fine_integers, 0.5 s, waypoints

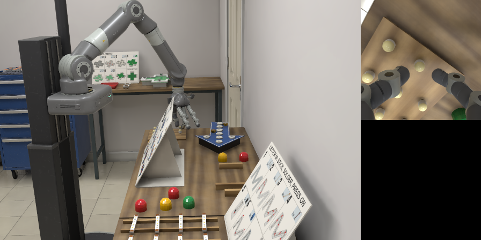R 431 401 62, 3 -4 -100, 71 -71 5, 31, tips 0 -29 176, 30 125 157, 0 26 178, -30 124 157. Base. Camera 873 -1678 700, -20 94 -28, 98 20 -3
43122,40146,6226,28587,11837,188,3145,0,-2859,17573,3034,12460,15692,0,2616,17811,-3034,12446,15718,0,0,0

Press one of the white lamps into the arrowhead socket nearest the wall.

42990,40100,3123,28608,11702,259,3115,0,-2837,17582,3034,12490,15668,0,2652,17821,-3034,12482,15740,70,3,0
